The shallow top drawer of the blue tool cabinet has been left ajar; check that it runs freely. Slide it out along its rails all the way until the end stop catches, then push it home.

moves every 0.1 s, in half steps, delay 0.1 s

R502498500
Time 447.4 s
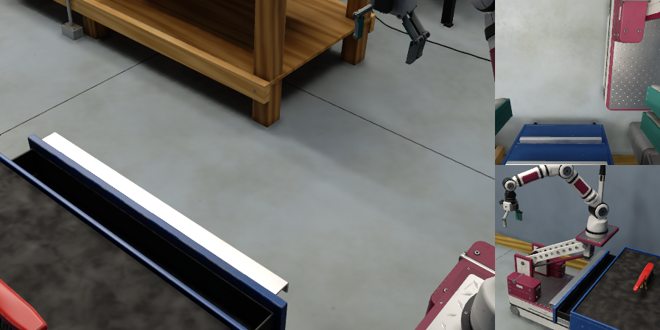C540 R574674552500600500575500434120e590595468

R495500495496502499500
R485502484490506500496
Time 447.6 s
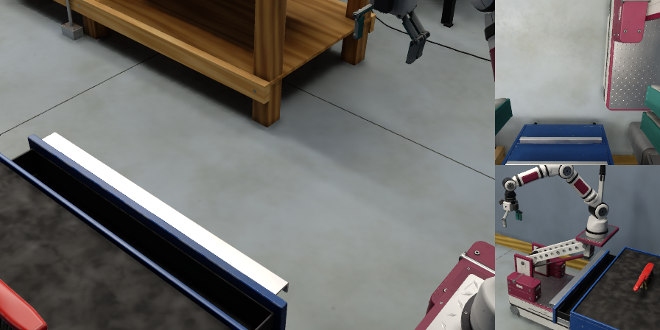C540 R574674552500600499575500434120e590595468

R475506475486510499500
R468508472484512498497
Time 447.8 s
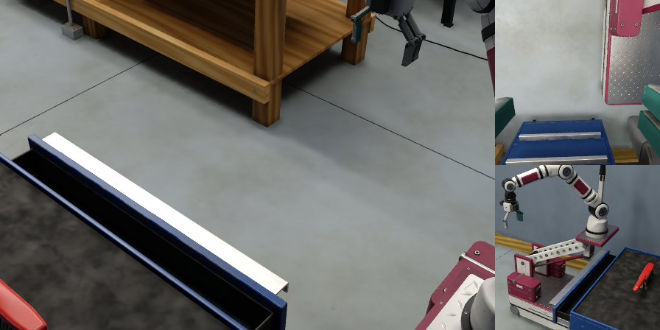C540 R571675550500600495573496432116e589596468

R464510469482514500500
R463512466480516499497
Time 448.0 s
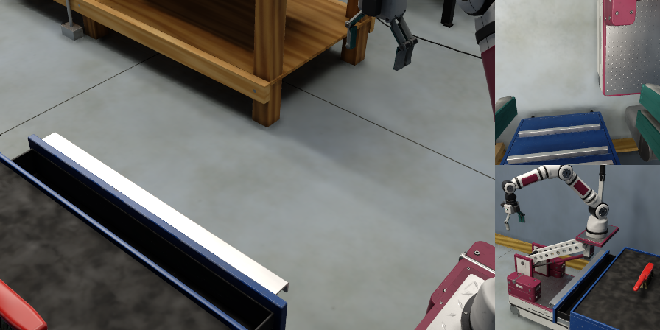C540 R567676547501599489570491429113e587598469

R460512463478516499500
R456514462476516498497
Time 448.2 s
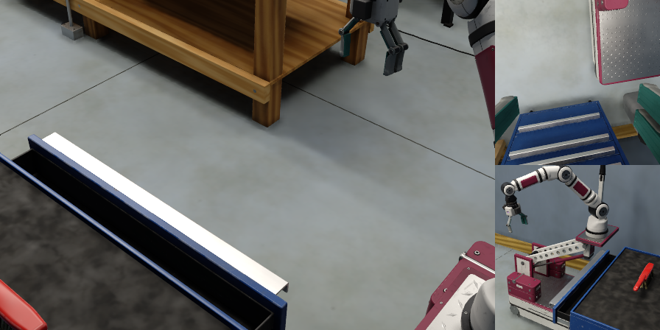C540 R563678543500598481565485425110e585599471

R454514460475516500500
R455516456473518500496
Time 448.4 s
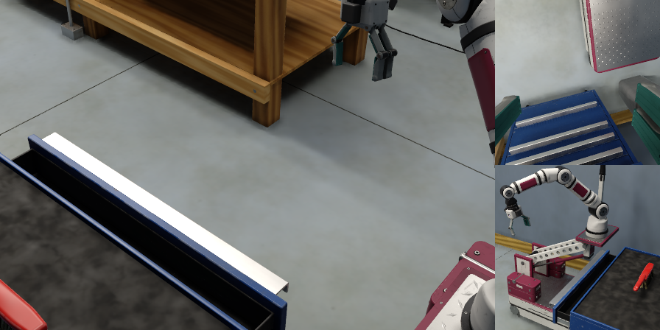C540 R558680539499596472560478423107e583602473

R455516456473518500500
R451518457471518499497
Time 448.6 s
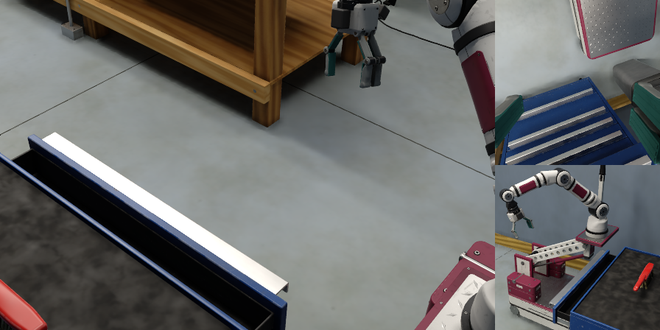C540 R553682534497593463554470422103e581605474

R447516454469520499500
R445516454469522499496
